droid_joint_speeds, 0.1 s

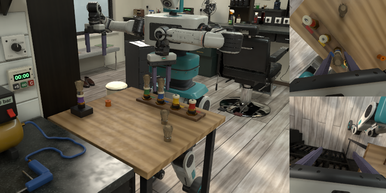R joints 115 100 -85 129 -74 115 -147, 256 -422 181, 0 0 -100, 0 100 0, 128. L joints 96 39 -89 123 96 -92 -41, 353 122 96, 0 0 -100, 81 -58 0, 54. Torso joints 354. Base. Camera 1379 803 542, -74 -56 -37, -61 80 0

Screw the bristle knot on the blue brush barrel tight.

[0.04, -0.05, 0.05, -0.05, 0.06, 0.07, 0.02, 0.00, 0.13, -0.03, -0.06, -0.01, 0.09, 0.04, 2.05, 0.58, -0.027, 0.000, 0.000, 0.00]
